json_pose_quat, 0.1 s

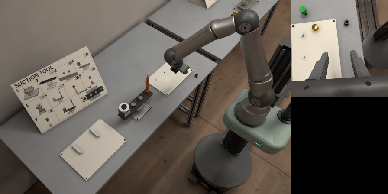R 78 -420 144, -52 2 -85, 2 100 0, 42. Base. Camera 971 69 1249, -45 -38 -81, -66 75 1
{"arm": {"position": [0.078, -0.420, 0.144], "rotation": [0.269, -0.010, -0.963, -0.005], "gripper": 0.042}, "base": [0.000, 0.000, 0.000]}

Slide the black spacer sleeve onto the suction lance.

{"arm": {"position": [0.041, -0.407, 0.118], "rotation": [0.317, 0.048, -0.947, 0.015]}}
